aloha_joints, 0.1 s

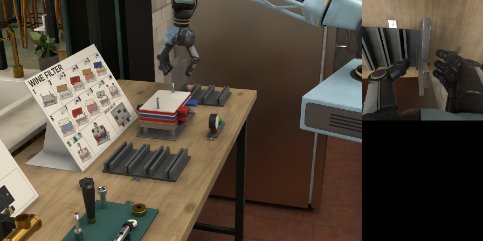R joints -3 71 -52 64 60 64 -67, 894 -292 113, 10 2 -99, 94 31 10, 60, tips 0 -42 176, 30 40 178, 0 41 178, -30 40 178. Torso joints 630. Camera -209 1205 684, 54 -74 -39, -81 -58 -2
[-0.057, 1.246, -0.902, 1.119, 1.039, 1.122, -1.178, 0.39, 0.000, -0.042, 0.176, 0.030, 0.040, 0.178, 0.000, 0.041, 0.178, -0.030, 0.040, 0.178, 0.630]

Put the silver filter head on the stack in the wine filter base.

[-0.057, 1.246, -0.901, 1.119, 1.039, 1.122, -1.178, 0.37, 0.000, -0.039, 0.176, 0.030, 0.037, 0.178, 0.000, 0.037, 0.178, -0.030, 0.037, 0.178, 0.630]
